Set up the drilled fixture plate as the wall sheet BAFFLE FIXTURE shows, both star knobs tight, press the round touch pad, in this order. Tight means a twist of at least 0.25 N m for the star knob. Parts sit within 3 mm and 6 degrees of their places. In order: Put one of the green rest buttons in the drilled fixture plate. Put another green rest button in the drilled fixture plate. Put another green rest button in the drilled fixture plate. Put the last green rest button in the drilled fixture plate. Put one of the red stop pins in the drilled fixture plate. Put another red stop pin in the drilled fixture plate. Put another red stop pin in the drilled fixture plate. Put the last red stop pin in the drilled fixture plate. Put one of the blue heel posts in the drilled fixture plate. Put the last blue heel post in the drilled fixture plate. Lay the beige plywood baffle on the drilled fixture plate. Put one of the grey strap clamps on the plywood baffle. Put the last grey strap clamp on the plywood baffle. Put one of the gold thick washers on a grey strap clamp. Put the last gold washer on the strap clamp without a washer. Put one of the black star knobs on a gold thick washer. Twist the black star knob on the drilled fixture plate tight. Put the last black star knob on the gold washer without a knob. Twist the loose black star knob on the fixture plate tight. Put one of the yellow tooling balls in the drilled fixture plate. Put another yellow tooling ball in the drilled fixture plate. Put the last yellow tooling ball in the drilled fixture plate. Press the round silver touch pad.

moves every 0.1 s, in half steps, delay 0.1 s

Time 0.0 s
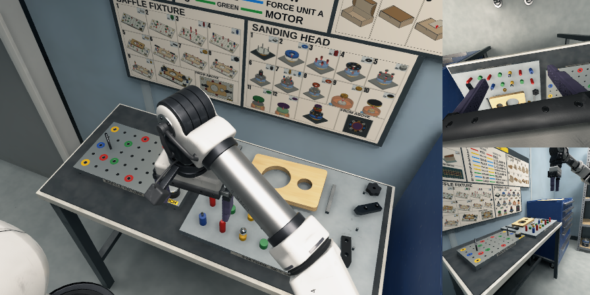C548 R486643340500600500406500534110e537620275

hold
B505500498
B518499493
B534499488
B546498484
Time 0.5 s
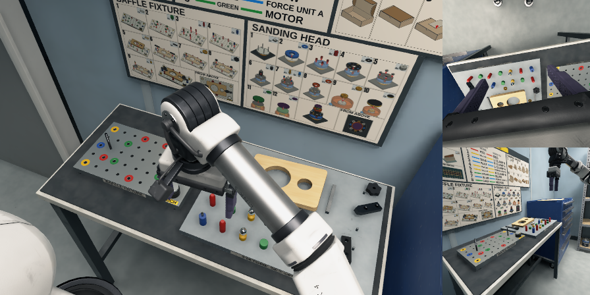C548 R489643343500600501407500536110e539620276

B549498482
B543498484
B530499489
hold
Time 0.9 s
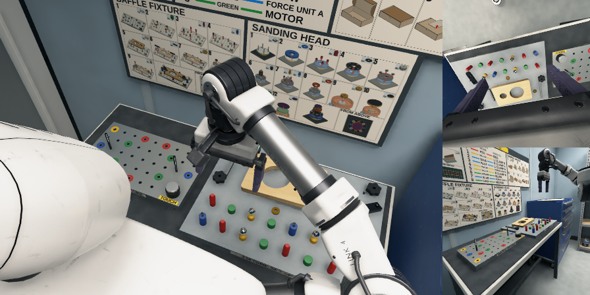C548 R503643358500600500408500540110e549620289

hold
hold
hold
hold
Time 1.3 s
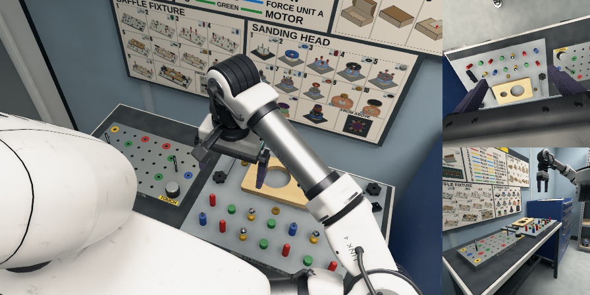C548 R503643359500600500408500540110e550620291

hold
hold
hold
R500500504500500500460
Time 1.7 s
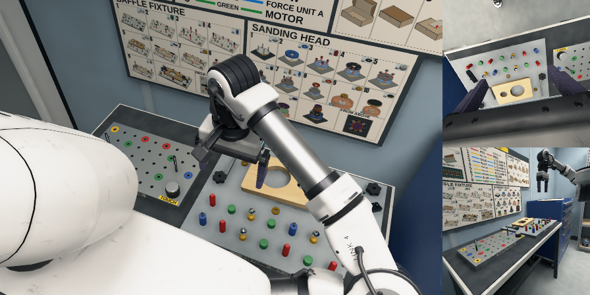C548 R503643359500600500408500540110e550620290

R500498516500504500460e492476498
R501498532500508500460e484454500
R503498554500516500500e485452522
R506504574500522500460e489464546
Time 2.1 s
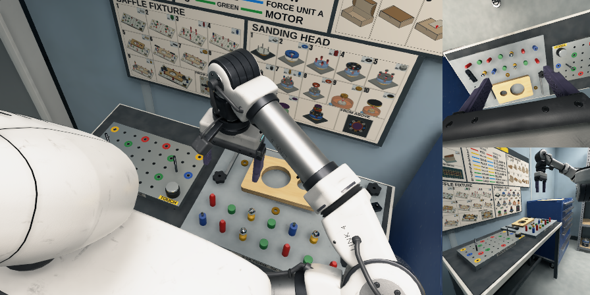C548 R504643364500600500410500544089e549616291

R504530580500528500460e496482558
R502560576502534500469e506510558
R500586558502538500500
R501602538502538500500
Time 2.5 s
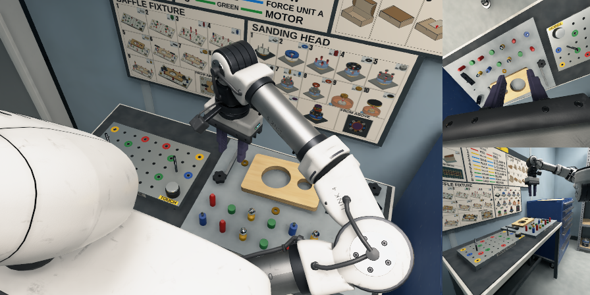C548 R504651380500600500422500562036e548612302

R501606524502538500500
R500606516502538500500
R498606510502536500500
R498602504500534500500
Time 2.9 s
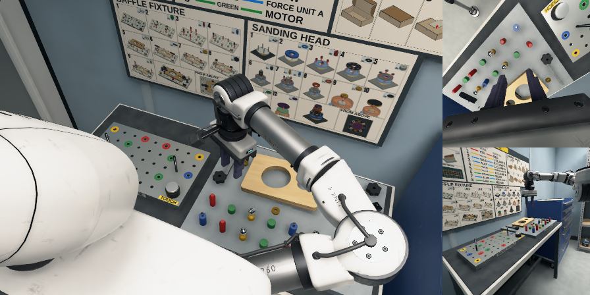C548 R505673384500600500442500581036e550617306

R498592502500528500500
R500580504502524500500
R500564502502518500500
R500550500500514500500
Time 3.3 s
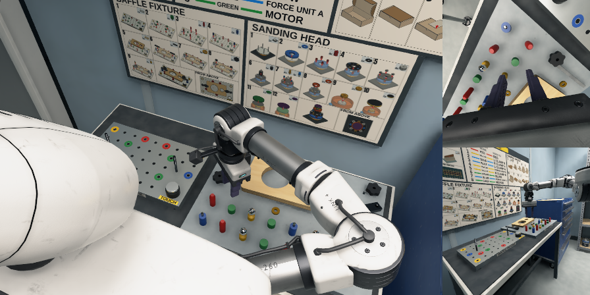C548 R505692385500600500459500591036e552624308

R502534500
R502522500
R502512500
R500504500
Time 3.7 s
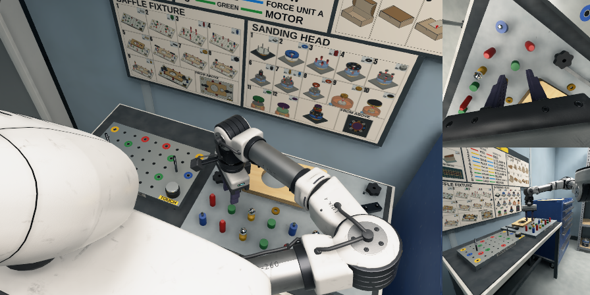C548 R505699385500600500463500593036e552627309

hold
hold
R502512498
R504528496
R504544498
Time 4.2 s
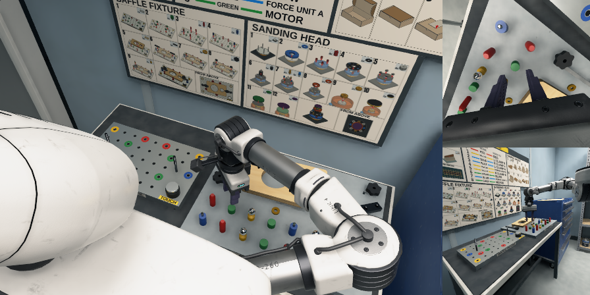C548 R505700385500600500463500593036e553628309

R502554500
R500554500
R500546500
R500534500
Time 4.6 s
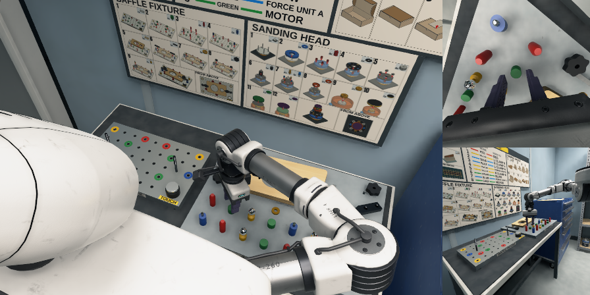C548 R505710385500600500463500593036e553633310

R500522500
R500512500
hold
hold
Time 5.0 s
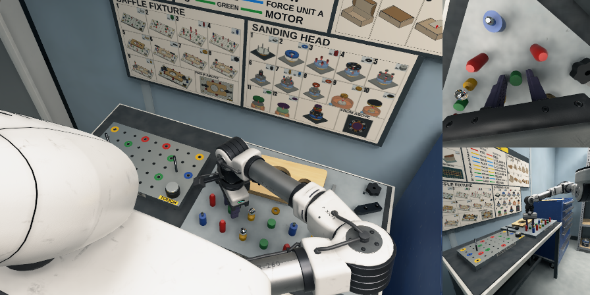C548 R505715385500600500463500593036e554635311

R500500500500500500473
hold
hold
hold
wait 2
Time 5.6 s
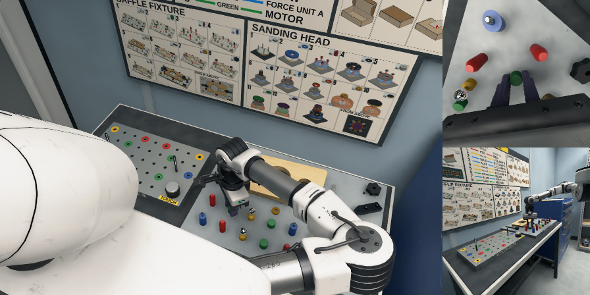C548 R505715385500600500463500593021e554635311

R500496500
R500484500
R500468502
R500446502
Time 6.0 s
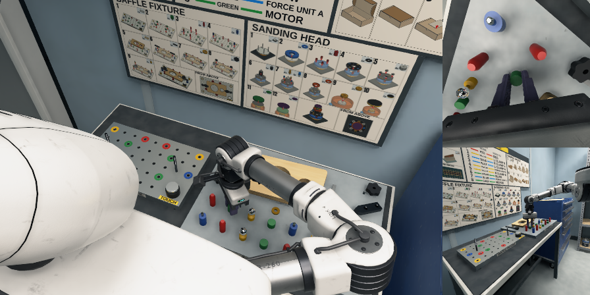C548 R505713385500600500463500593021e554635311

R498426502
R490408506
R476402515
R451418533500500500500
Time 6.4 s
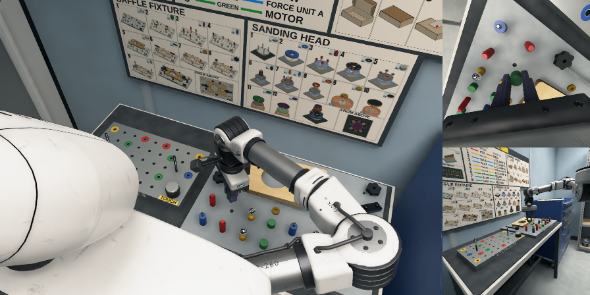C548 R505700386500600500463500593021e552627310

R431444550
R418472562
R412488568
R412496568
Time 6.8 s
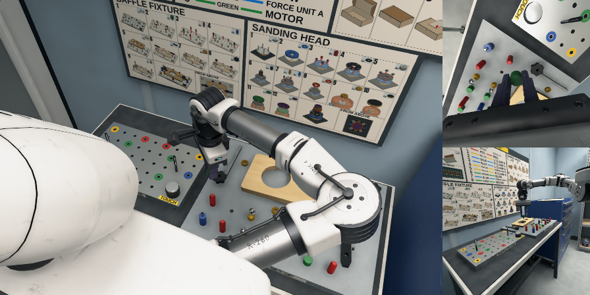C548 R490687397500600500463501593021e548620324

R412498568
R412500566
R412500566
R412500568
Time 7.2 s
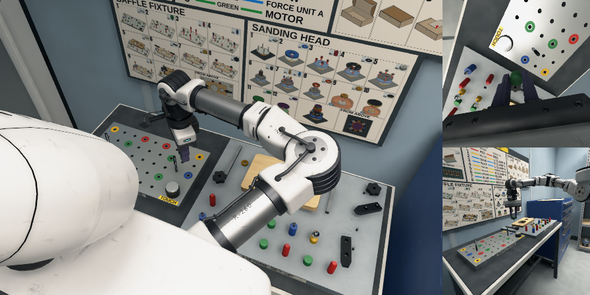C548 R471686411500600499463501593021e538619347

R412500572
R412500570
R414498568
R414498566
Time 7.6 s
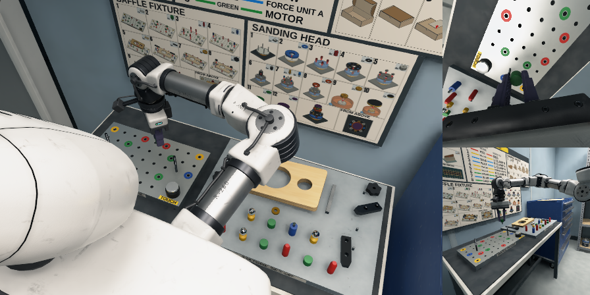C548 R455686424500600499463501593021e523621365

R414502566
R414506568
R418514566
R428532558
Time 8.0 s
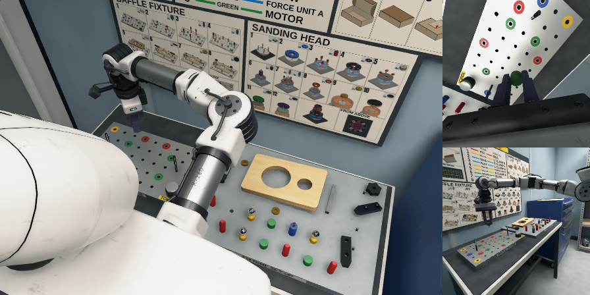C548 R434687440500600499464501593021e505624379

R439552548
R461566533
R481568521
R494560510
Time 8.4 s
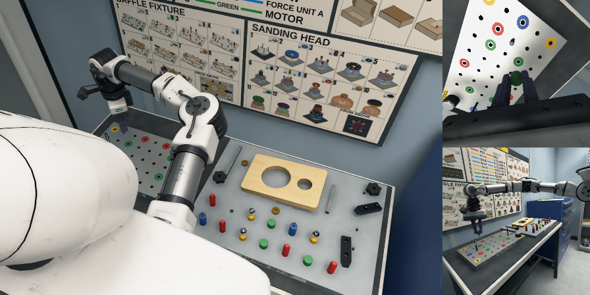C548 R423696448500600499463501593021e489631387

R500550502
R500534500
R500522500
R500510500
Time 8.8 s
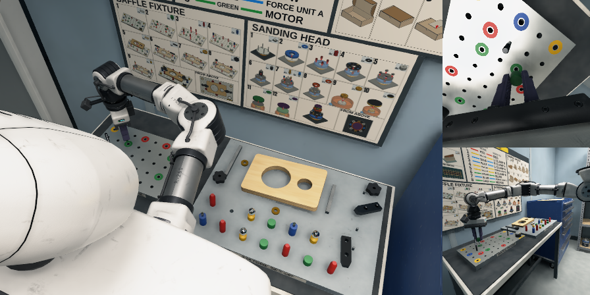C548 R422707449500600500463500593021e488636388

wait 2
R500500500
hold
R502504500
R504506500
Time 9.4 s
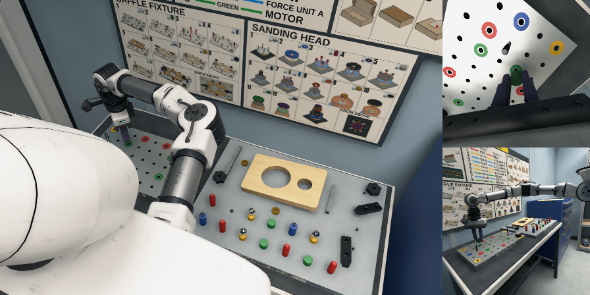C548 R422708449500600500463500593021e488637388

R504508500
R502510500
R500512502
R500512502
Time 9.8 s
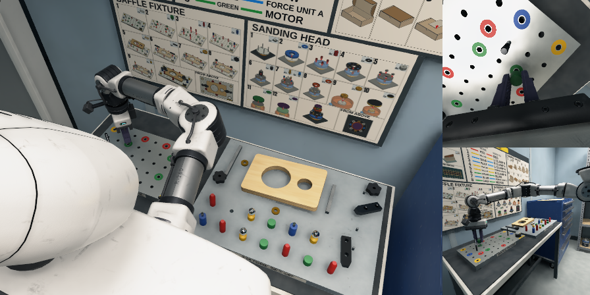C548 R423710449500600500463500593021e489638388

R500510502
R502512502
R502516502
R502514502
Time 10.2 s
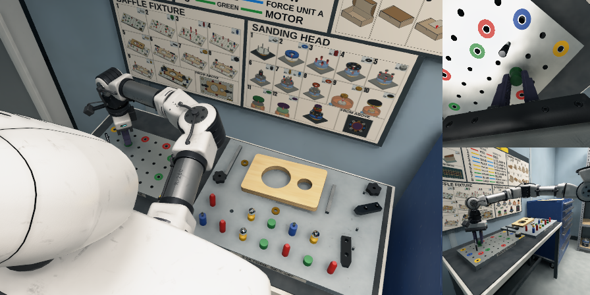C548 R423713449500600500463500593021e488639389

R502510502
R502510500
R502508500
hold
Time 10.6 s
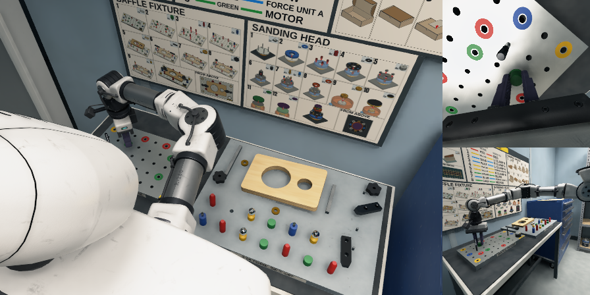C548 R423715449500600500463500593021e488641389

hold
R500500500500500500500
hold
hold
hold
R500500500500500500515
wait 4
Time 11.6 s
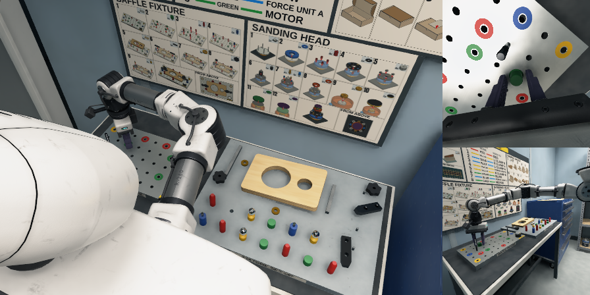C548 R423715449500600500463500593036e488641389

hold
R500496500
R500484500
R502466498
R508444494
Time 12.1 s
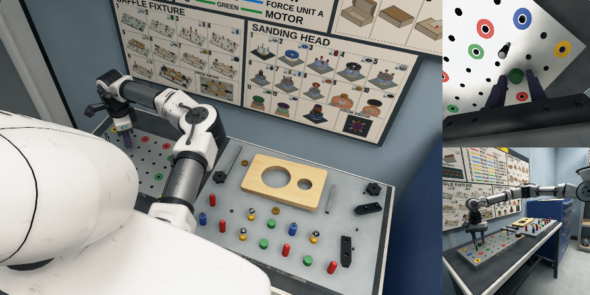C548 R423713449500600500463500593036e489640389

R518428488
R539422473500500498500
R561428460
R579448448
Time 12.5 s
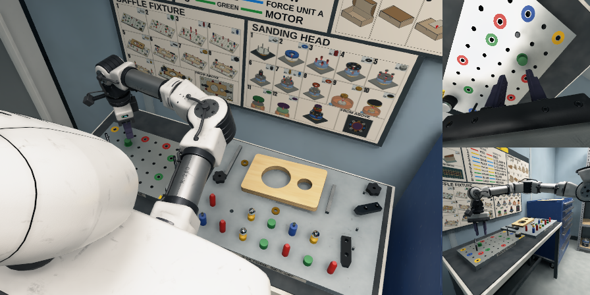C548 R429698445500600501463500593036e494632386

R586468442
R590486436
R592494433
R594498433
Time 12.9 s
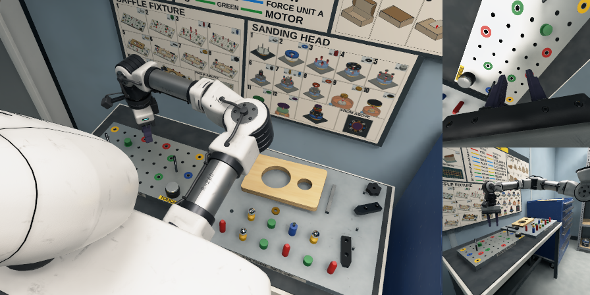C548 R446692433501600501463499593036e512625375

R596498433
R596500431
R594502431
R594502431
